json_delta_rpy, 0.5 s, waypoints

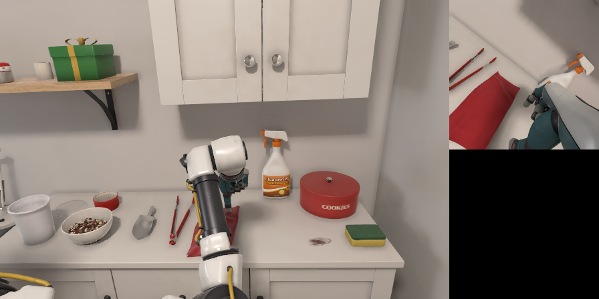R 547 -477 954, 8 0 -100, 100 -2 8, 40, tips 15 9 124, 15 84 125, 6 44 74, -10 40 66, -21 39 60. Camera -170 -518 1369, 94 6 -34, 5 -100 -5

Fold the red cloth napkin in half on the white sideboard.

{"done": true}
